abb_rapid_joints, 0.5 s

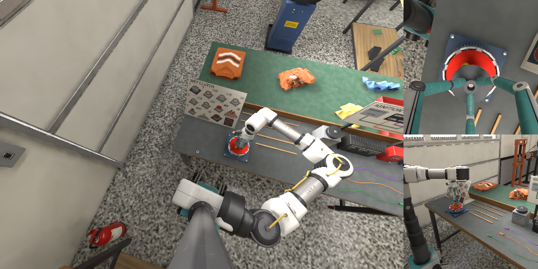R joints 88 39 -98 106 -95 81 -108, 447 -87 137, 0 0 -100, 100 -9 0, 21, tips 0 -16 199, 15 9 199, -16 8 199. Torso joints 479. Base. Camera 30 16 1119, 34 16 -93, 41 -91 0
MoveAbsJ [87.5,39.2,-98.4,105.9,-95.2,80.8,-107.7], vmax, fine, tool0;
g_MoveTo 21.3;
Set_thumb [0.0,-16.4,198.7];
Set_index [15.0,8.7,198.9];
Set_middle [-15.6,8.0,198.6];
Set_torso [478.6];
Set_base [0.0,0.0,0.0];

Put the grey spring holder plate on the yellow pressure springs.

MoveAbsJ [86.3,38.9,-99.0,105.4,-96.4,79.8,-107.7], vmax, fine, tool0;
g_MoveTo 6.8;
Set_thumb [0.0,0.4,192.8];
Set_index [-6.2,-5.3,189.8];
Set_middle [6.3,-4.3,189.6];
